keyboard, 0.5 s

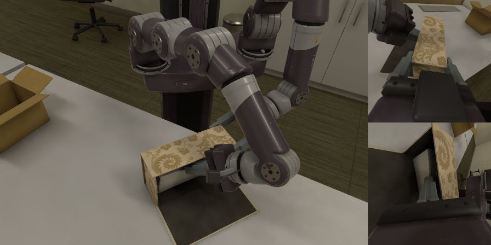R 29 539 424, -71 57 41, -30 -78 55, 0. L 112 514 500, -82 38 -42, -46 -1 89, 80. Camera 628, 1 67 74, 100 -2 0

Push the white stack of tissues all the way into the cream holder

R> d16 r22 s27 k5 q3 l4 L> s1 x12
